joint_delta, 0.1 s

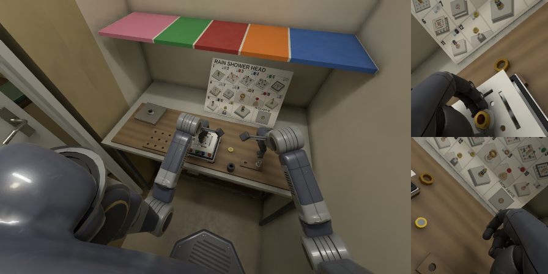R joints 9 32 -43 95 8 -84 23, 521 -29 143, 0 -1 -100, 97 25 0, 32, tips 16 14 108, 16 79 109, 6 44 74, -10 40 66, -21 39 60. L joints 1 14 -1 100 -5 -78 6, 515 217 94, -1 2 -100, -99 -12 0, 27, tips 16 -25 124, 24 -67 125, 7 -67 125, -10 -43 56, -22 -42 51. Torso joints 656. Camera 102 29 689, 56 24 -79, 39 -92 0

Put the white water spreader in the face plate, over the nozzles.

R500500500500500500500499t500500500i500500500m500500499r500500500l500500500 L500496500495500509501485t501489497i499505498m500506498r500500500l500500500
